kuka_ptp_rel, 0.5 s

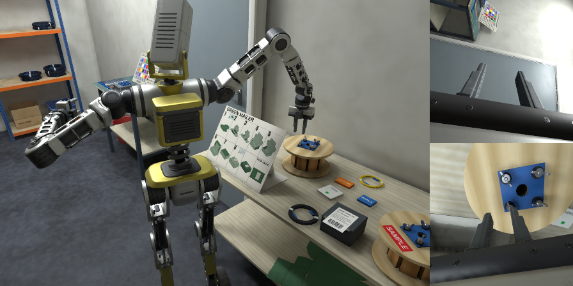R joints 21 140 -100 106 155 -34 156, 2 -605 996, 0 0 -100, -80 -60 0, 30. L joints -52 57 47 120 -26 20 4, 419 394 1129, 91 -41 0, 0 0 100, 50. Torso joints 479. Base. Camera -1119 223 1620, 84 -29 -46, -34 -94 -2

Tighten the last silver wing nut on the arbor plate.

R: PTP_REL {A1 1.80, A2 1.75, A3 4.97, A4 0.68, A5 -6.88, A6 -3.82, A7 -11.30}
